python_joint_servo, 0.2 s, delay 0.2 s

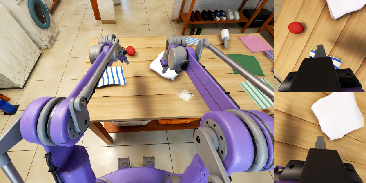R joints 1 13 100 0 68 -16, 526 -188 99, 24 -1 -97, 25 -96 8, 0. L joints -7 24 99 16 58 -58, 616 34 98, 38 -30 -87, -82 -54 -17, 0. Torso joints 286. Camera 28 -3 670, 54 -2 -84, -5 -100 0
right.servo_j([0.017, 0.219, 1.745, -0.008, 1.190, -0.278])
right.gripper.move(0.000)
left.servo_j([-0.130, 0.413, 1.730, 0.278, 1.010, -1.004])
left.gripper.move(0.000)
torso.move(0.286)

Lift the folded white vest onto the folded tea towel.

right.servo_j([0.123, 0.286, 1.713, 0.052, 1.246, -0.108])
left.servo_j([-0.176, 0.537, 1.682, 0.348, 0.991, -0.914])
